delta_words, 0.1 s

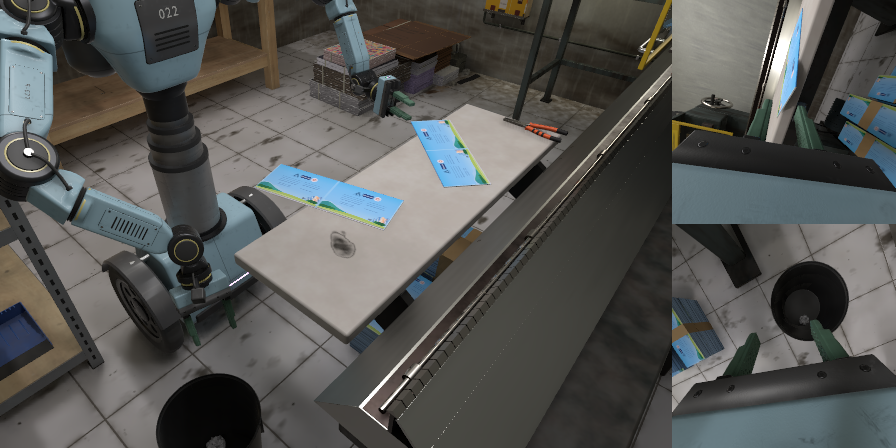R -259 819 625, 19 94 -29, -83 0 -56, 71. L 209 602 1238, 58 5 -82, -11 99 -2, 33. Camera 1315, 0 64 77, 100 0 0

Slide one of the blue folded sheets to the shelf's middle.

R right 0 close 1 L right 22 down 7 near 2 cw 6 tipright 4
